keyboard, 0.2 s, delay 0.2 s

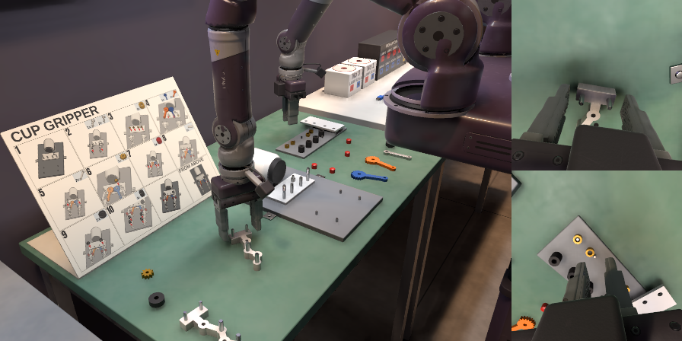R 89 484 1229, -1 100 0, -38 0 92, 22. L -46 541 763, 1 100 0, 89 0 46, 64. Base. Camera 571, -1 47 88, 100 2 0

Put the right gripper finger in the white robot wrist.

L> f1
